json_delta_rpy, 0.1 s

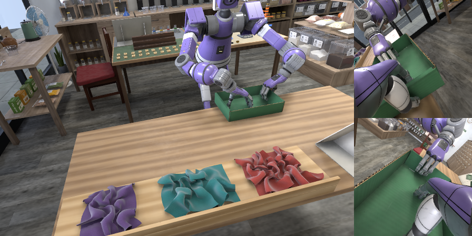R 564 -65 15, 0 3 -100, -4 100 3, 96, tips 16 -11 122, 21 106 124, 4 106 125, -12 107 121. L 527 123 24, 0 -3 -100, -4 100 -3, 17, tips 16 -34 123, 21 -66 125, 4 -66 125, -12 -66 121. Base. Camera 1518 -515 658, -82 9 -57, 16 98 -7

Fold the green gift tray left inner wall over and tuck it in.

{"left": {"rotation": {"roll": -0.3, "pitch": 0.1, "yaw": 0.0}, "grip": 0.00, "ring": {"ring_x": 0.0, "ring_y": 1.2, "ring_z": -0.3}}}
